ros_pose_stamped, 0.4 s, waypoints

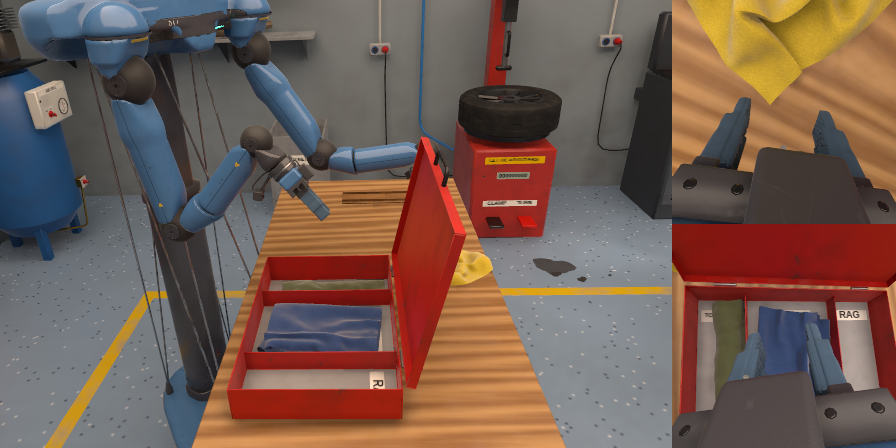R 488 -70 309, 65 18 -74, 54 -79 29, 42. L 575 379 101, 6 -4 -100, -67 -74 -1, 63. Base. Camera 1104 -978 834, -48 75 -45, 85 52 -4
right_pose: {position: {x: 0.4883, y: -0.0697, z: 0.3085}, orientation: {x: 0.876, y: 0.322, z: 0.358, w: 0.032}}
right_gripper: {position: 0.0417}
left_pose: {position: {x: 0.5754, y: 0.3786, z: 0.1006}, orientation: {x: 0.933, y: -0.359, z: 0.035, w: 0.006}}
left_gripper: {position: 0.0632}
base: {forward: 0.0000, left: 0.0000, turn_left: 0.000}

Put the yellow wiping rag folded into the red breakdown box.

right_pose: {position: {x: 0.4883, y: -0.0699, z: 0.3085}, orientation: {x: 0.876, y: 0.322, z: 0.358, w: 0.032}}
left_pose: {position: {x: 0.5924, y: 0.3913, z: 0.0523}, orientation: {x: 0.825, y: -0.565, z: 0.013, w: -0.007}}
left_gripper: {position: 0.0582}
base: {forward: -0.0001, left: 0.0001, turn_left: 0.000}
